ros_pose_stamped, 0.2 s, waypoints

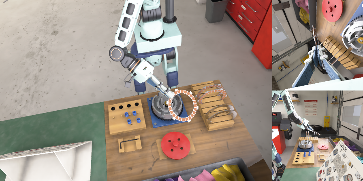R 530 -14 232, 54 64 -54, -48 -29 -83, 2. Base. Camera 1024 -135 903, -63 -2 -77, 13 98 -13
pose: {position: {x: 0.5300, y: -0.0142, z: 0.2320}, orientation: {x: -0.795, y: 0.374, z: -0.121, w: 0.462}}
gripper: {position: 0.0024}
base: {forward: 0.0000, left: 0.0000, turn_left: 0.000}

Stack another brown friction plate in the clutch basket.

pose: {position: {x: 0.4920, y: -0.0415, z: 0.2069}, orientation: {x: -0.781, y: 0.296, z: -0.140, w: 0.531}}
gripper: {position: 0.0005}
base: {forward: 0.0004, left: 0.0003, turn_left: -0.001}
